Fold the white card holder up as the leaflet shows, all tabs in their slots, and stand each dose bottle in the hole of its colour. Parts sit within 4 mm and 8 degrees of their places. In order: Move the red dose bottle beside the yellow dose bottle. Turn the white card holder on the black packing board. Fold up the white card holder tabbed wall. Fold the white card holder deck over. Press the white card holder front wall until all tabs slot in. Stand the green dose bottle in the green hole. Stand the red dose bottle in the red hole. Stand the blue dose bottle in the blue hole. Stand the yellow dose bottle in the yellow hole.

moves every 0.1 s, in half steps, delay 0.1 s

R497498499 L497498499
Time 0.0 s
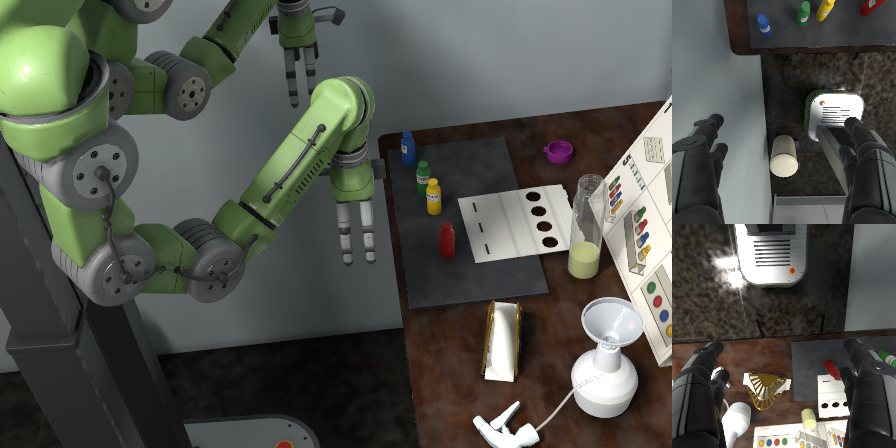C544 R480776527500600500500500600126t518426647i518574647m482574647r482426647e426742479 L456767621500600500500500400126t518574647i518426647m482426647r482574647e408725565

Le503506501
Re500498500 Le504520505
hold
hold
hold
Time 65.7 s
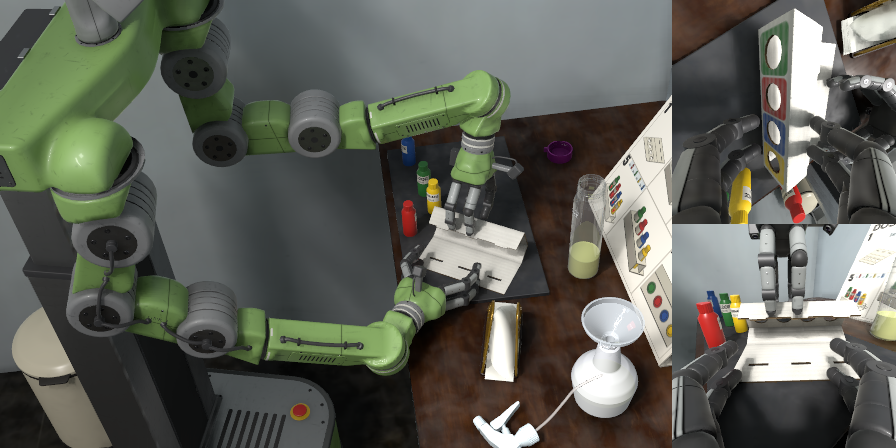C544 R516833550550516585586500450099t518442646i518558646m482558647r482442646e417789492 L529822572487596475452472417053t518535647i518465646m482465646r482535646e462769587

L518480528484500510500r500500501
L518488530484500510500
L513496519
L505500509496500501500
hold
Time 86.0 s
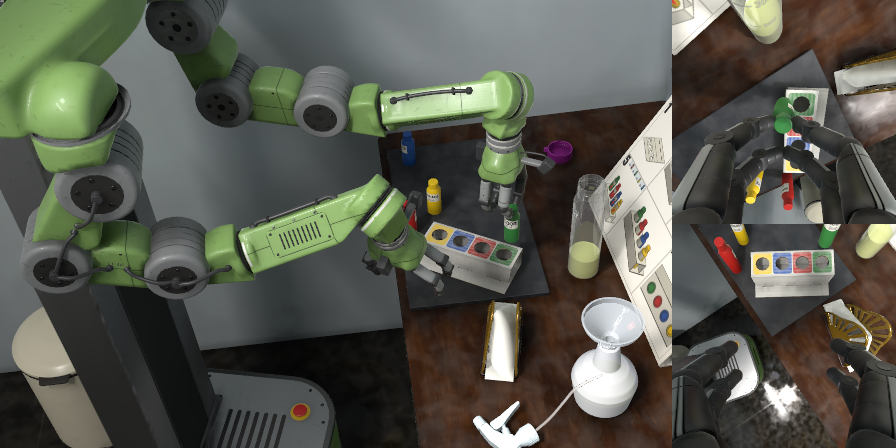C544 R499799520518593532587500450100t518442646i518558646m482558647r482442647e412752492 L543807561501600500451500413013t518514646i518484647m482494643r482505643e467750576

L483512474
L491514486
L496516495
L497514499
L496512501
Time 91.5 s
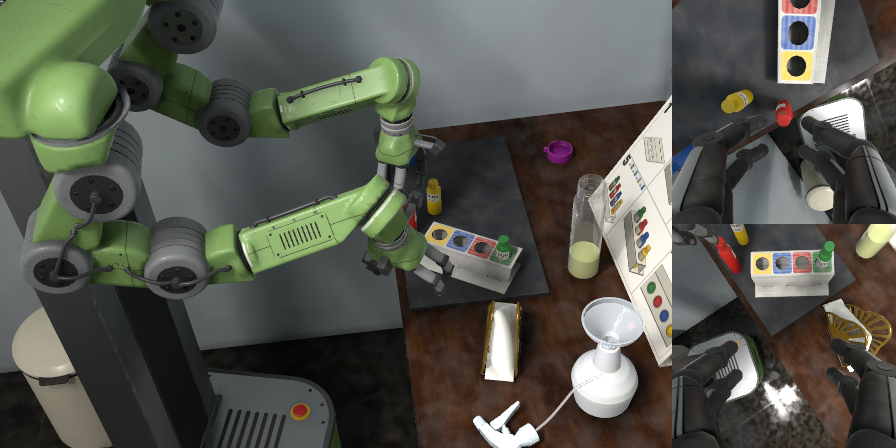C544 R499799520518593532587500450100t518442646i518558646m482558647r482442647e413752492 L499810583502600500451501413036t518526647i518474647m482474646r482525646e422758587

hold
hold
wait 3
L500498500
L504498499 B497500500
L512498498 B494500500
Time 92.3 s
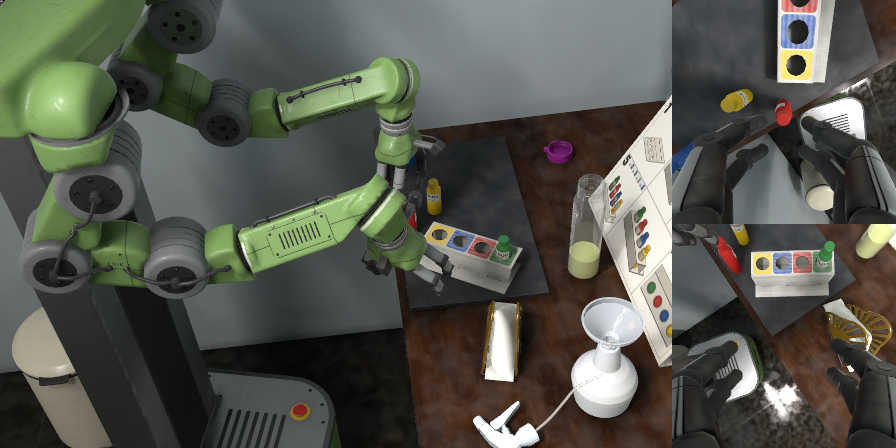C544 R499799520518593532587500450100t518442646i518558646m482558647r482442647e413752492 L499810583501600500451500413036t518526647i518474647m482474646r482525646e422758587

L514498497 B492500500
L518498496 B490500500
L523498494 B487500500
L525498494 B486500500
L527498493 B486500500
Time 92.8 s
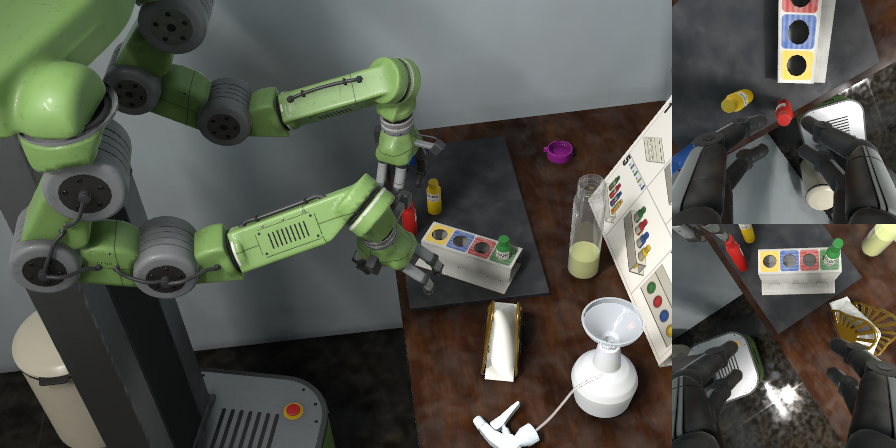C544 R494799521518593532587500450100t518442646i518558646m482558647r482442647e407752493 L499810583501600500451500413036t518526647i518474647m482474646r482525646e422758587

L528498495 B486500500
L528500495 B487500500
L523498494 B489500500
L520498496 B490500500
L516498497 B492500500
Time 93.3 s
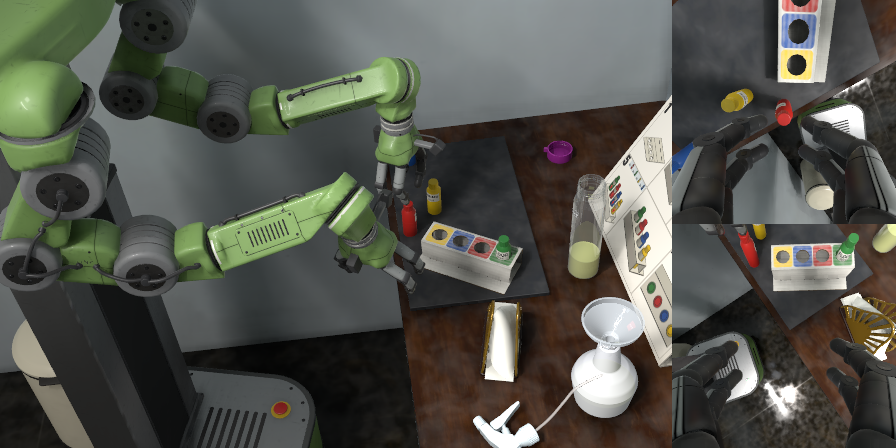C544 R487799522518593532587500450100t518442646i518558646m482558647r482442647e400752494 L499810583501600500451500413036t518526647i518474647m482474646r482525646e423757588

L508498497 B495500500
hold
L500500500
L500500500
hold
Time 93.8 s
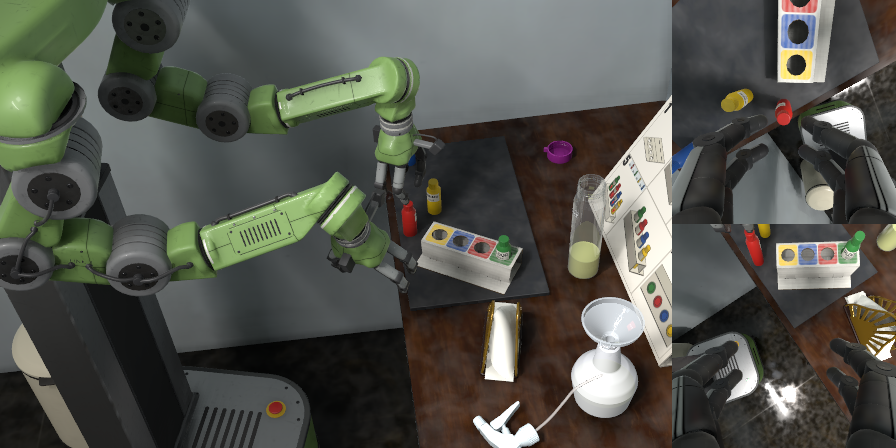C544 R485799523518593532587500450100t518442646i518558646m482558647r482442647e398752495 L499810583502600500451500413036t518526647i518474647m482474646r482525646e422757588

hold
hold
L487514504
L481534506501500502500
L483546506
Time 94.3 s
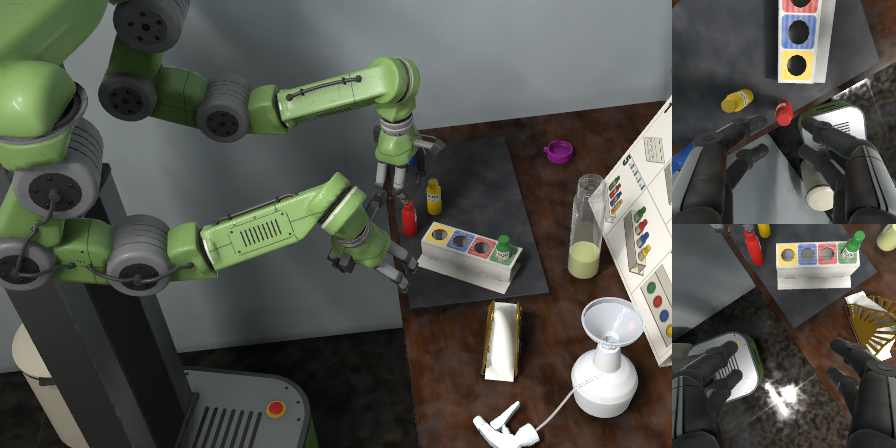C544 R485799523518593532587500450100t518442646i518558646m482558647r482442647e398752495 L498811583502600500451500413036t518526647i518474647m482474646r482525646e422757589

L491544503
L496528501
L497510499
hold
hold
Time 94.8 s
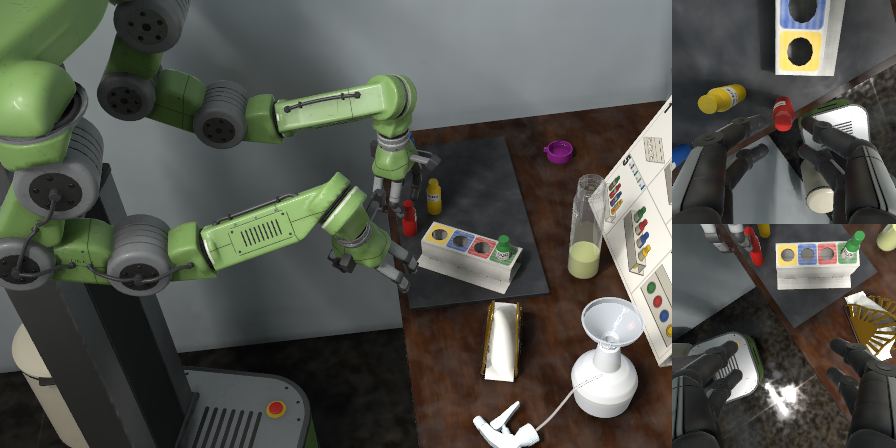C544 R485799523518593532587500450100t518442646i518558646m482558647r482442647e398752495 L496820584500600500451500413036t518526647i518474647m482474646r482525646e420761589

hold
hold
Lt500494500i500506500m500505501r500495501
Lt500489500i500512500m500510501r500489501
Lt500488500i500513500m500512500r500488500
Lt500494500i500506499m500506499r500494499
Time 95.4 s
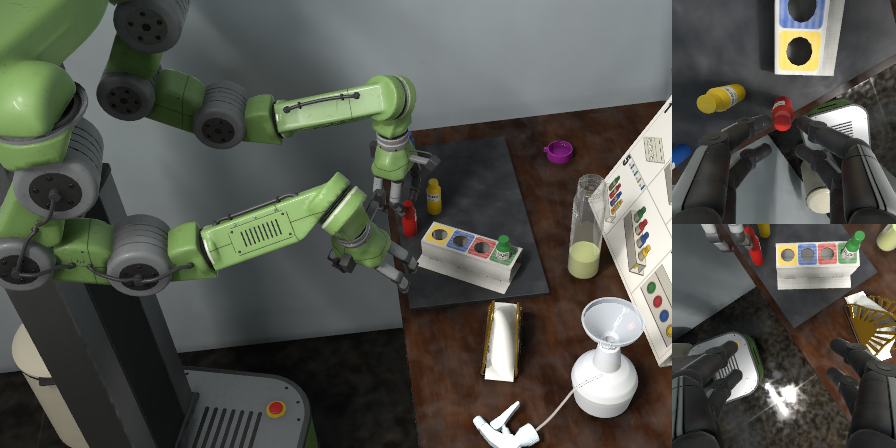C544 R485799523518593532587500450100t518442646i518558646m482558647r482442647e398752495 L496820584501600500451500413021t518518647i518481647m482480647r482519647e419761589

Lt500495498i500507497m500508497r500493497
Lt500492496i500513494m500511495r500489495
Lt500489495i500518493m500515494r500485494
Li500517493
Lt500489495
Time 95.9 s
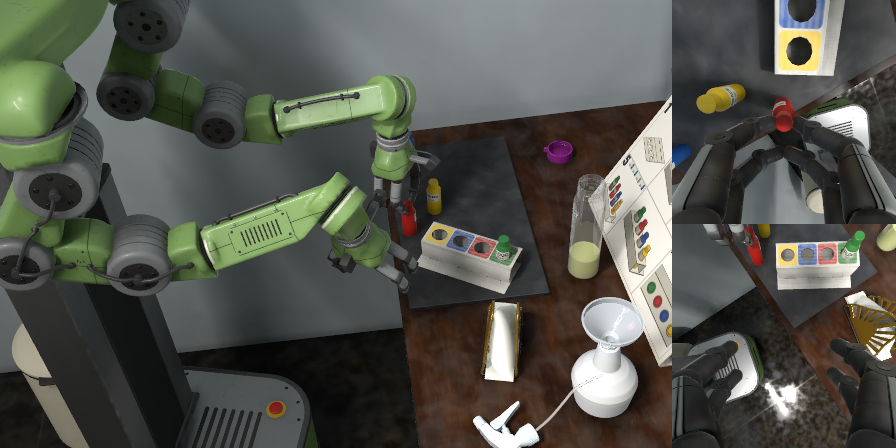C544 R485799523518593532587500450100t518442646i518558646m482558647r482442647e398752495 L496820584501600500451500413014t518515646i518485646m482494643r482506643e419761589

hold
L500486500
L500466500
L506446498
L515432495
L539438485
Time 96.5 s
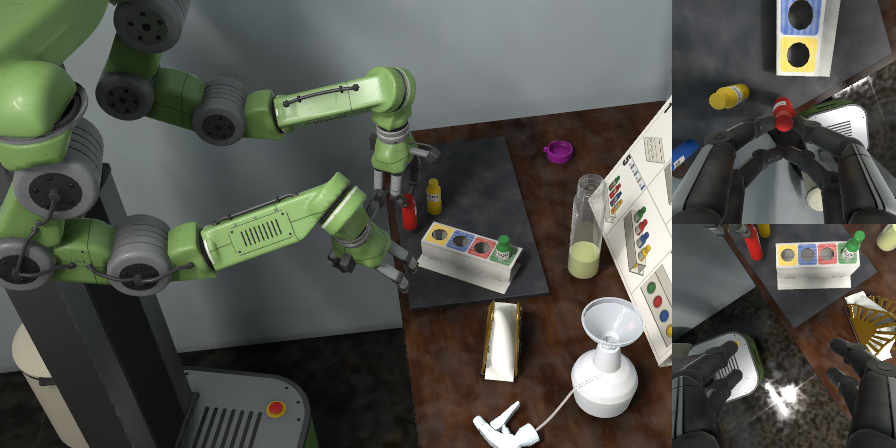C544 R485799523518593532587500450100t518442646i518558646m482558647r482442647e398752495 L497814584501600500451500413013t518514646i518485646m482494643r482506643e420758589

L570464470
L593488462
L601500462
L597502463
L590500461
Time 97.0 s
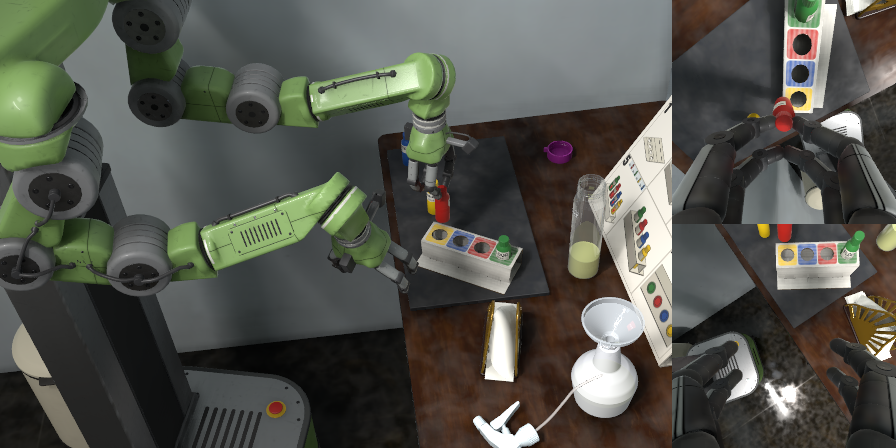C544 R485799523518593532587500450100t518442646i518558646m482558647r482442647e398752495 L515806577500600500451500413013t518514646i518485646m482494643r482506643e440751586

L575500466
L557500476501500496500
L535500486
hold
L502500499
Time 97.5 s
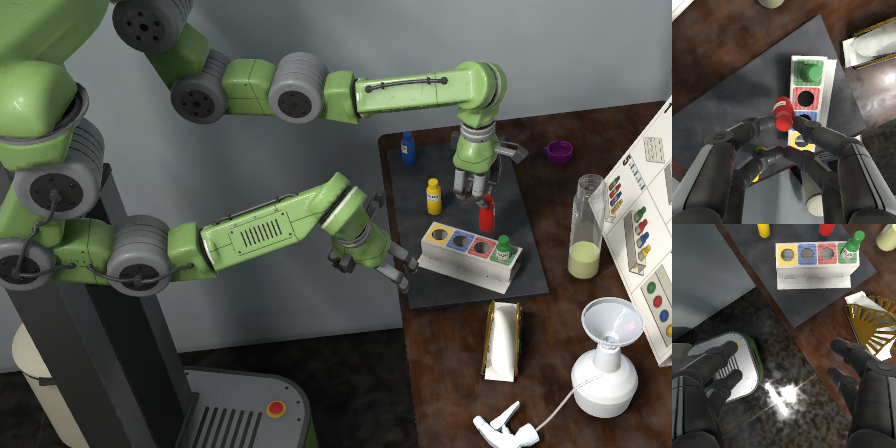C544 R485799523518593532587500450100t518442646i518558646m482558647r482442647e398752495 L534806570500600501451500413013t518514646i518485646m482494643r482506643e458744581

hold
hold
L492500488
L487502473
L481502462
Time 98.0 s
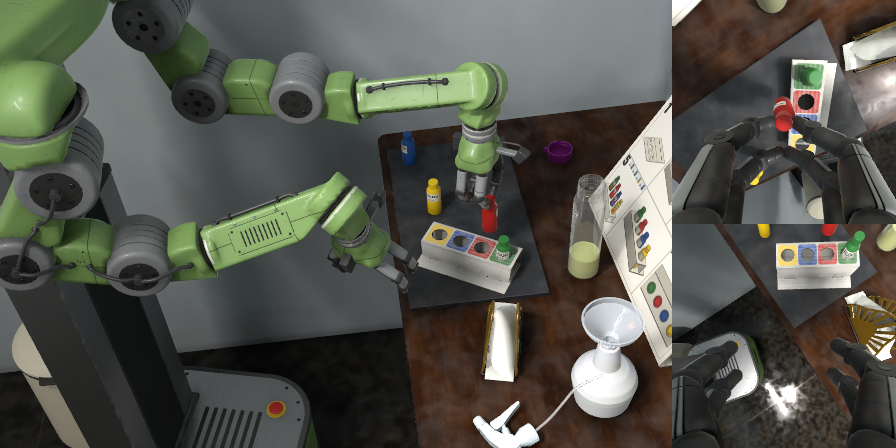C544 R485799523518593532587500450100t518442646i518558646m482558647r482442647e398752495 L534807569501600500451501413013t518514646i518485646m482494643r482506643e457744581

L480502458
L482506466
L489510480
L494512494
L498512501
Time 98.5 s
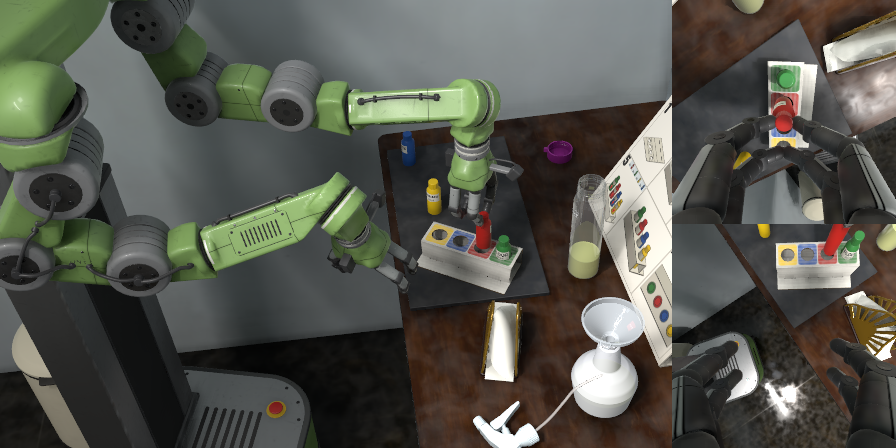C544 R485799522518593532587500450100t518442646i518558646m482558647r482442647e398752495 L530809560501600501451501413013t518514646i518485646m482494643r482506643e455746578

L498512501
L499508498
hold
L497500499
hold
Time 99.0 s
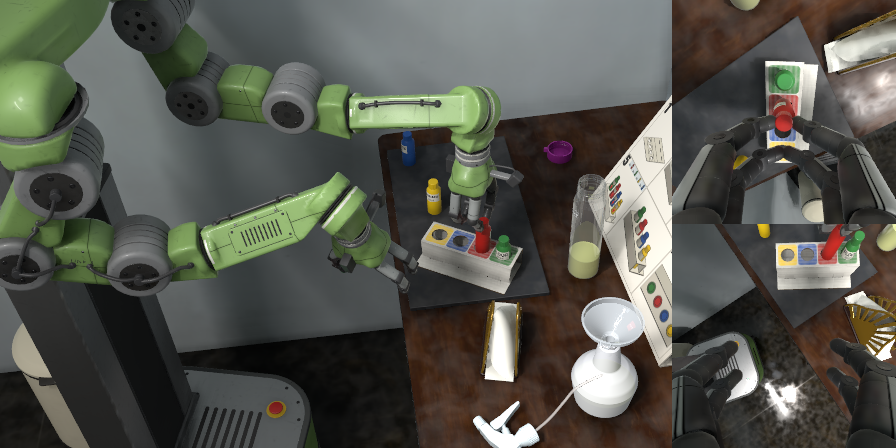C544 R485799523518593532587500450100t518442646i518558646m482558647r482442647e398752495 L530811560501600500451501413013t518514646i518485646m482494643r482506643e455747577

hold
L496510501
L496522499
L496530499
L497528499
L497522499
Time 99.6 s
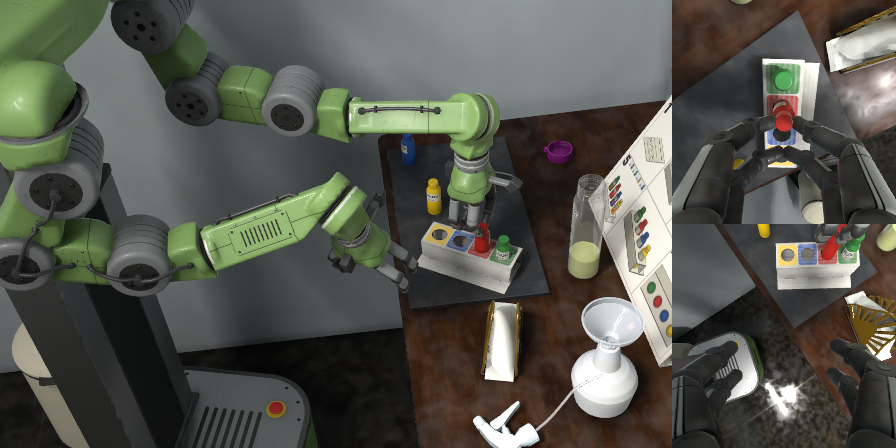C544 R485799523518593532587500450100t518442646i518558646m482558647r482442647e398752495 L530816560501600500451501413013t518514646i518485646m482494643r482506643e455748577

L497512499
L497504499
hold
hold
hold
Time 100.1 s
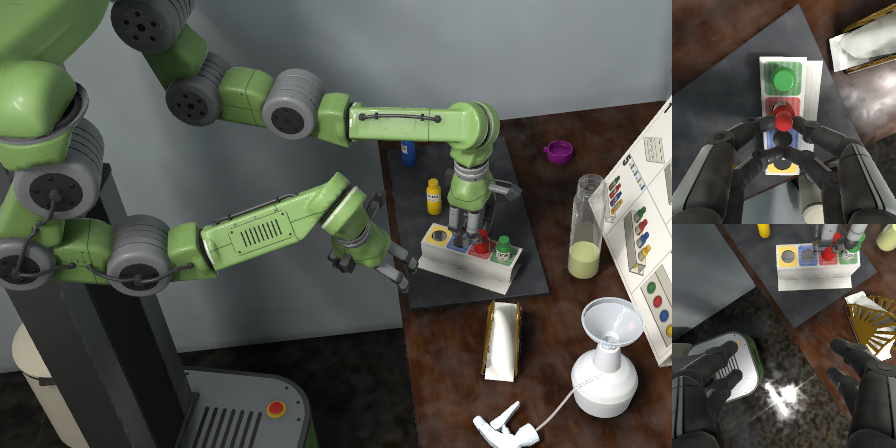C544 R485799523518593532587500450100t518442646i518558646m482558647r482442647e398752495 L530819560501600500451501413013t518514646i518485646m482494643r482506643e455750577

L498500501t500494498i500508497m500503499r500496499
Lt500499500i500501500m500501500r500499500
Lt500501500i500499500m500499500r500501500
Lt500502500i500499500m500498500r500502500
Lt500502500i500498500m500498500r500502500
Lt500503500i500498500m500497500r500503500
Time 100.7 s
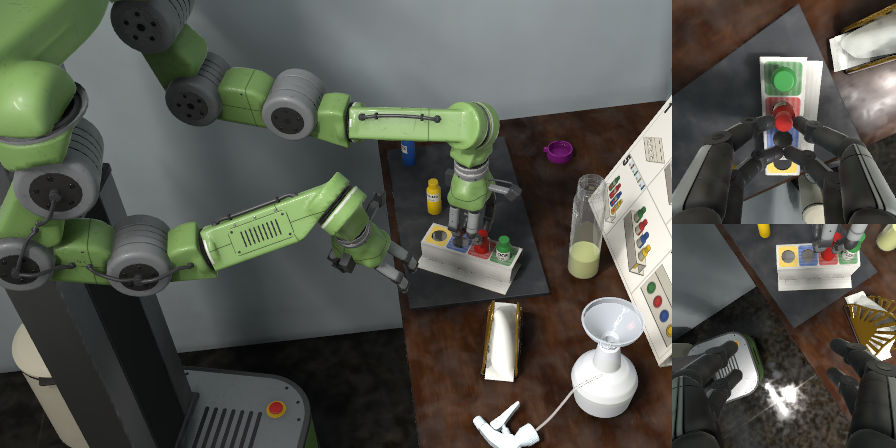C544 R485799523518593532587500450100t518442646i518558646m482558647r482442647e398752495 L530819560501600500451501413018t518516646i518483647m482492643r482508644e454750577

Lt500509500i500492500m500488502r500513502
Li500492500m500486502r500515502
Li500494500m500487502r500513502
Lm500492501r500508501
Lm500495501
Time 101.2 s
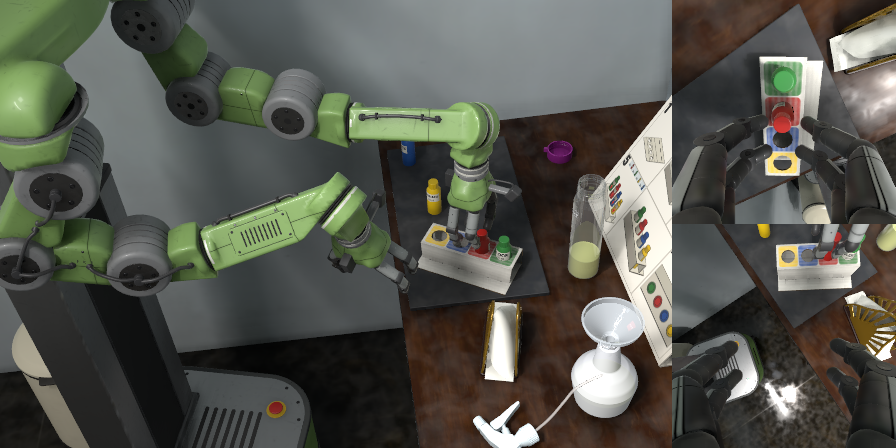C544 R485799523518593532587500450100t518442646i518558646m482558647r482442647e398752495 L530819560501600500451501413035t518525646i518475647m482478645r482522646e455750577

Lr500503501
L498488501
L496466501
L491456518
L482460546
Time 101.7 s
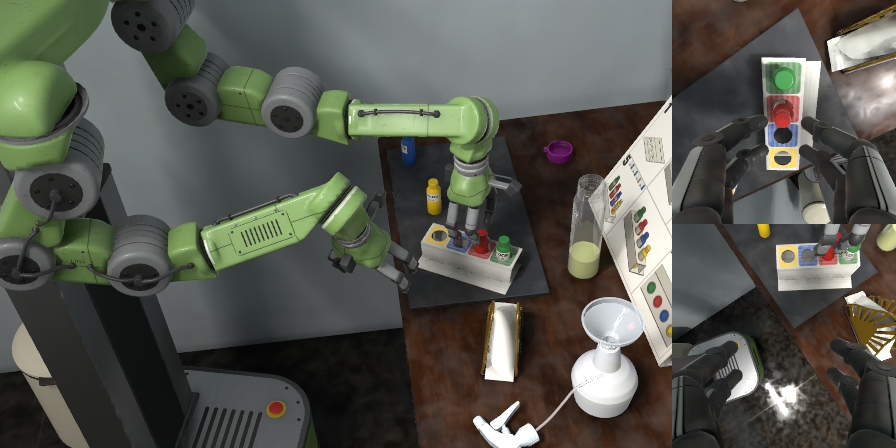C544 R485799523518593532587500450100t518442646i518558646m482558647r482442647e398752495 L529815560501600500451501413035t518526646i518474647m482475646r482526647e454749577

L470476575
L464490594
L457496603
L453494604
L450496603
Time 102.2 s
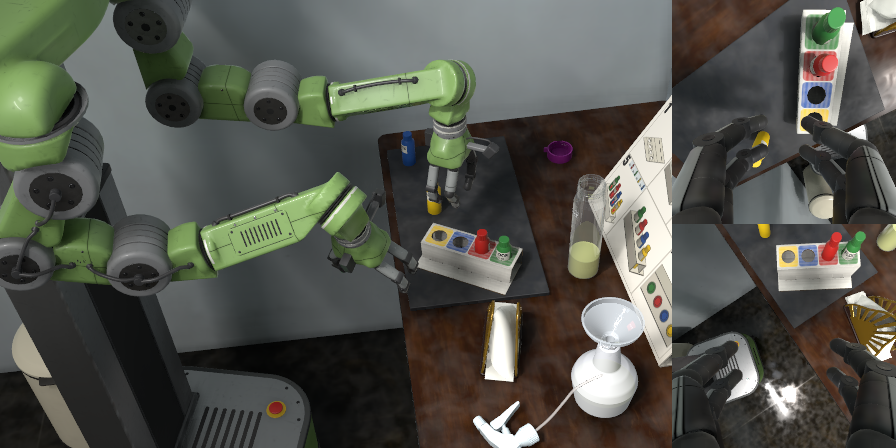C544 R485799523518593532587500450100t518442646i518558646m482558647r482442647e398752495 L521811582502600500451501413035t518526646i518474647m482475646r482526647e445750586

L452500603501500502500
L454502602
L457502603
L457502605
L457500603
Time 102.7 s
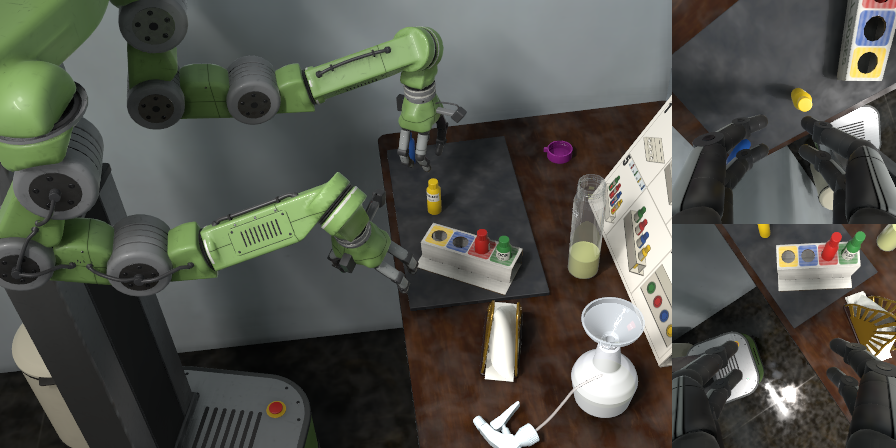C544 R485799523518593532587500450100t518442646i518558646m482558647r482442647e398752495 L509811609501600499451500413035t518526646i518474647m482475646r482526647e434753595

L456498601
L458496601
L465496590
L475498570
L485498543
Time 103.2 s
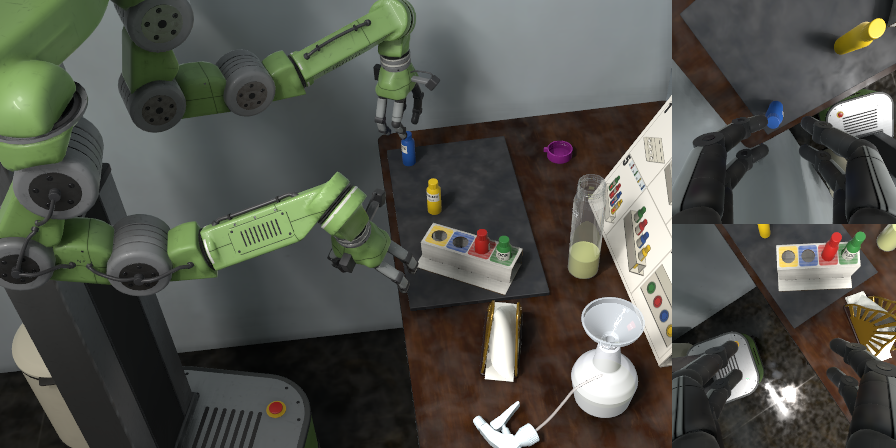C544 R485799523518593532587500450100t518442646i518558646m482558647r482442647e398752495 L499811634501600499451500413035t518526646i518474647m482475646r482526647e430754602

L491498518
hold
Le507532502
hold
hold
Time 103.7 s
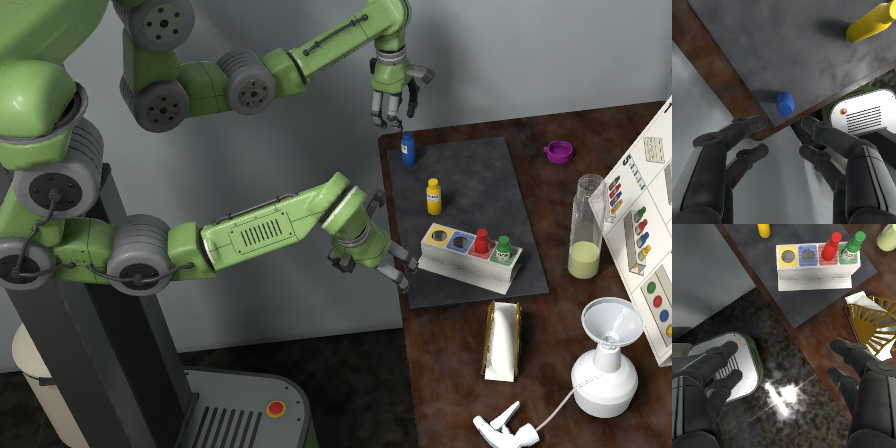C544 R485799523518593532587500450100t518442646i518558646m482558647r482442647e398752495 L498811638501600500451500413035t518526646i518474647m482475646r482526647e430754604

Le507522502
Le507522502
hold
L499508496
L502526493
L506540494
L506542498
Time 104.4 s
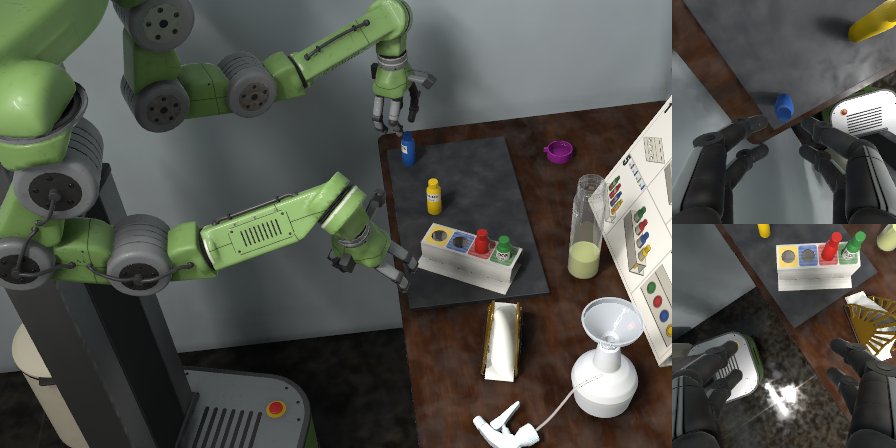C544 R485799523518593532587500450100t518442646i518558646m482558647r482442647e398752495 L499815638500600500451500413035t518526646i518474647m482475646r482526647e430756604

L503534501
L500516500
hold
hold
hold
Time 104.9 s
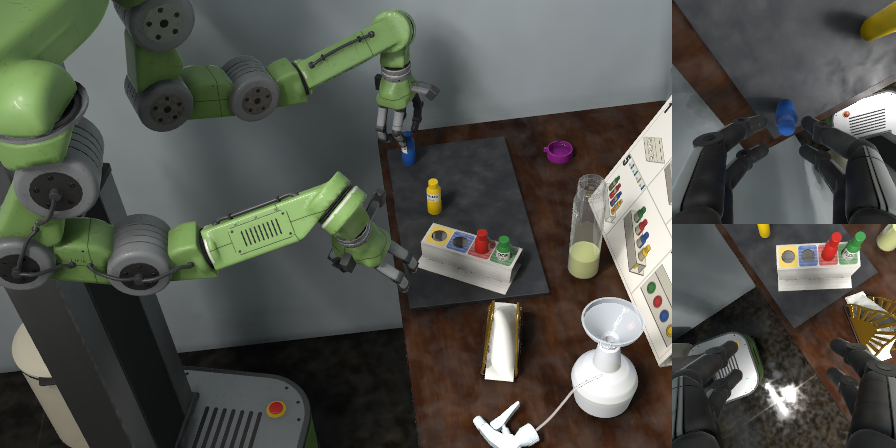C544 R485799523518593532587500450100t518442646i518558646m482558647r482442647e398752495 L500820638501600500451500413035t518526646i518474647m482475646r482526647e431758604

hold
hold
L499498498
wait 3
Lt500495500i500506500m500505500r500494500
Lt500490500i500511500m500510500r500489500
Lt500489500i500512500m500511500r500488500
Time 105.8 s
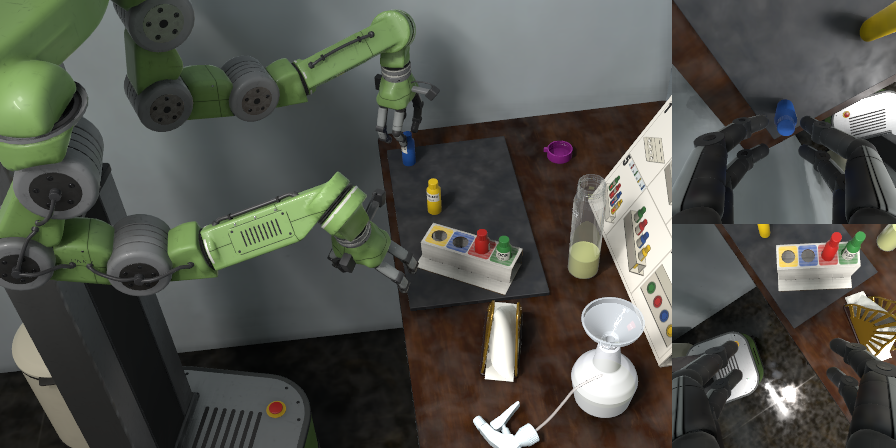C544 R485799523518593532587500450100t518442646i518558646m482558647r482442647e398752495 L500820638501600500451500413030t518523646i518477647m482477646r482524647e431758604

Lt500489500i500511500m500511500r500489500
Lt500497499i500506498m500505499r500494498
Lt500494497i500511495m500508496r500491495
Lt500490495i500517492m500512494r500487493
Li500515493
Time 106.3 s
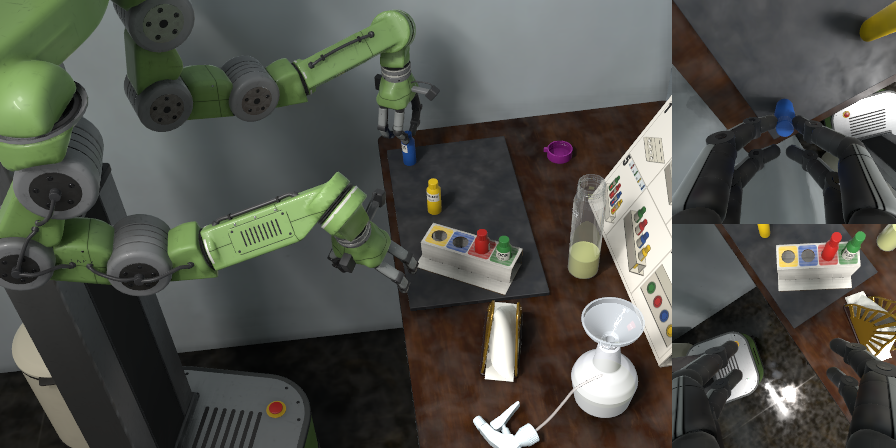C544 R485799523518593532587500450100t518442646i518558646m482558647r482442647e398752495 L500820638501600500451500413013t518515646i518486646m482490644r482509644e431758604

Lt500488496i500516494m500508497
Lr500493498
L497484497
L495464497
L496438499
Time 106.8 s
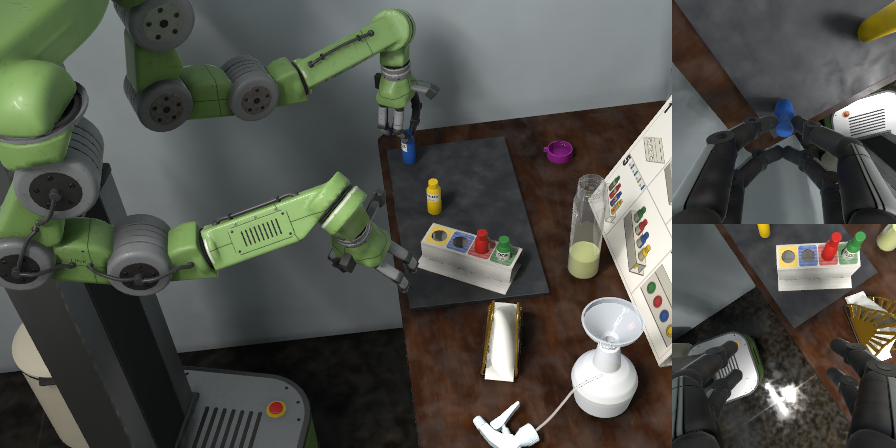C544 R485799523518593532587500450100t518442646i518558646m482558647r482442647e398752495 L500818637501600500451500413012t518514646i518486646m482493643r482505643e430758604

L497414499t500493497i500511496m500503499r500498499
L501404489t500491497i500513495m500504499r500497499
L506408473t500490496i500515494m500506498r500495498
L514436447t500489495i500516493m500508496r500493496
L525472418
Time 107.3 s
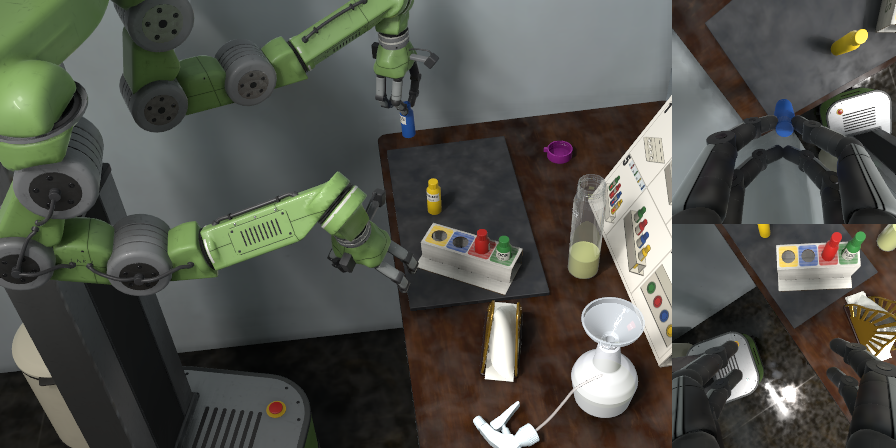C544 R485799523518593532587500450100t518442646i518558646m482558647r482442647e398752495 L501797634501600500451501413013t518514647i518486646m482493644r482506643e431749603

L534496400
L539500396t500491496i500514494m500505498r500496498
L540498398t500490496i500515494m500506498r500494498
L540498400t500489495i500516493m500507497r500493497
L541496402t500490496i500514494m500505497r500494498
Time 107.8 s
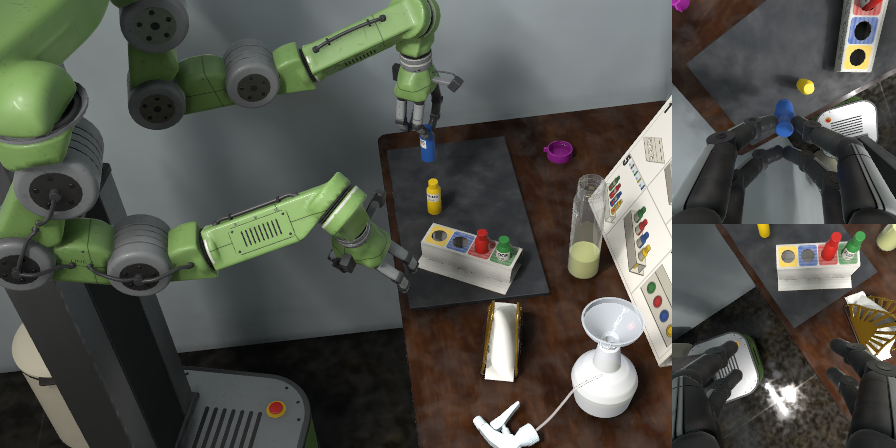C544 R485799523518593532587500450100t518442646i518558646m482558647r482442647e398752495 L510796609500600501451501413012t518514646i518486646m482493643r482506643e435745596

L541496397t500489496i500516494m500507497r500493497
L543494395
L541496396m500507497
L535508408t500489495i500516493
L525532430
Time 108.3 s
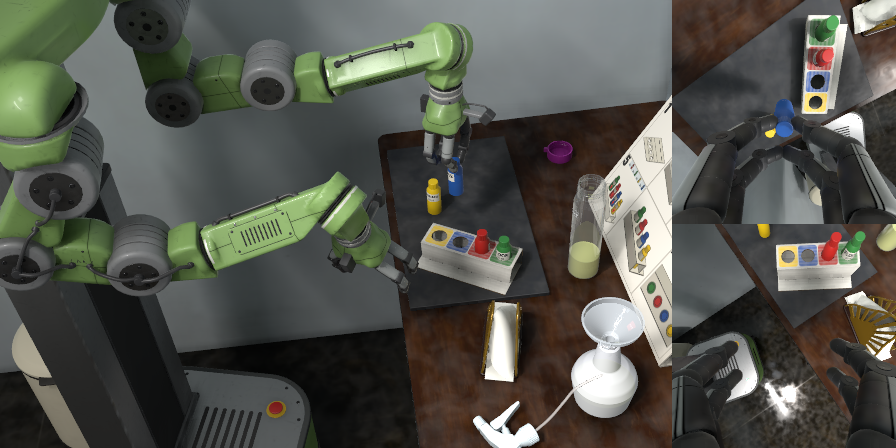C544 R485799523518593532587500450100t518442646i518558646m482558647r482442647e398752495 L522796582500600501451501413012t518514646i518486647m482493643r482505643e445741588

L514548459
L505550484
L499538496
L496518501
Lt500491496i500513495m500505498r500495498e504540499
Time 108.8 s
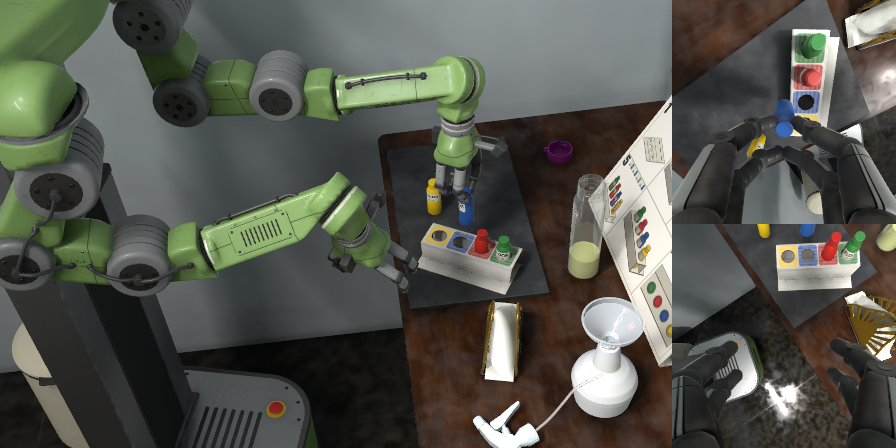C544 R485799523518593532587500450100t518442646i518558646m482558647r482442647e398752495 L525807574500600500451500413012t518514646i518486646m482493643r482505643e449744584

Lt500494498i500508497m500499500r500501500
Lt500496498i500506498m500498501r500502501
Lt500495498
hold
hold
hold
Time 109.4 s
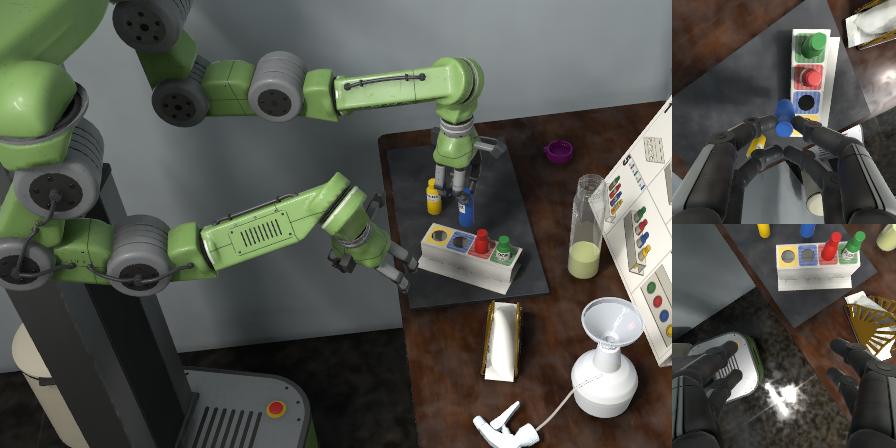C544 R485799523518593532587500450100t518442646i518558646m482558647r482442647e398752495 L525807574501600500451500413013t518515646i518485647m482491644r482507644e448745584

L494500489501500502500
L490504476503500501500
L484504465503500503500
L481504462503500503500
L485508469
